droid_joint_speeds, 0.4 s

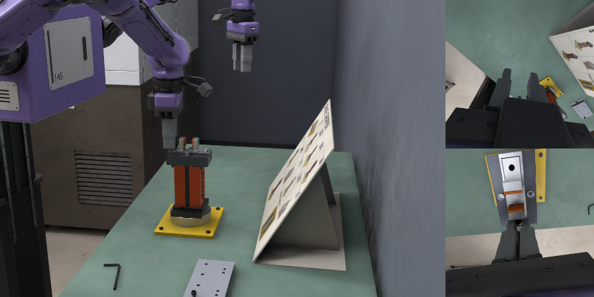R joints 124 11 56 114 98 66 54, 373 1 204, 0 0 -100, 21 -98 0, 9. L joints 147 65 40 109 78 106 -134, 458 337 331, 0 0 -100, 72 -69 0, 28. Torso joints 823. Base. Camera 838 -1147 593, -27 91 -31, 96 28 0

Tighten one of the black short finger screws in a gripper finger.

[0.03, -0.08, -0.01, -0.05, 0.06, -0.03, 1.65, 1.00, 0.00, 0.00, 0.00, 0.01, 0.00, 0.00, 0.00, 0.70, 0.000, 0.000, 0.000, 0.000]
